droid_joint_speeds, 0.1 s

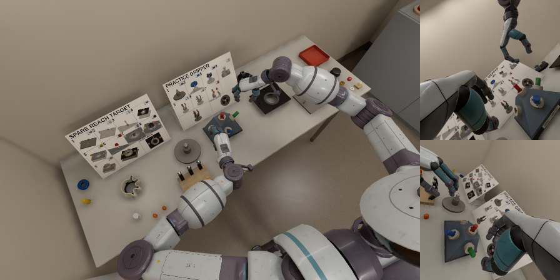R joints 85 32 -57 93 70 -66 -9, 800 -21 208, 7 3 -100, 53 85 7, 45, tips 22 25 153, 33 90 154, 9 91 154. L joints 78 64 -84 135 -18 -71 82, 655 207 177, 65 11 -76, -76 16 -63, 44, tips 21 -26 153, 33 -90 154, 9 -91 154. Torso joints 480. Base. Camera 208 386 1142, 42 -14 -90, -38 -93 -3

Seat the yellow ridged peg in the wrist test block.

[-0.05, 0.00, -0.02, -0.02, 0.00, 0.03, -0.01, 0.62, 0.000, 0.000, 0.000, 0.000, 0.000, 0.000, 0.000, 0.000, 0.000, -0.02, 0.37, 0.29, 0.01, 0.54, -0.04, 0.38, 0.63, 0.000, 0.000, 0.000, 0.000, 0.000, 0.000, 0.000, 0.000, 0.000, 0.016, 0.000, 0.000, 0.00]
